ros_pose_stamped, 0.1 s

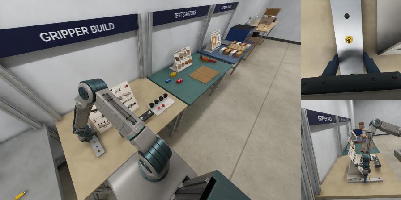R 543 221 18, 12 0 -99, 0 -100 0, 56. Base. Camera -17 96 826, 51 -46 -73, -67 -74 0
pose: {position: {x: 0.5429, y: 0.2213, z: 0.0178}, orientation: {x: 0.998, y: 0.001, z: 0.062, w: 0.002}}
gripper: {position: 0.0559}
base: {forward: 0.0000, left: 0.0000, turn_left: 0.000}

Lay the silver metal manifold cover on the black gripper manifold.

pose: {position: {x: 0.5423, y: 0.2214, z: 0.0307}, orientation: {x: 0.998, y: 0.001, z: 0.062, w: 0.002}}
gripper: {position: 0.0455}
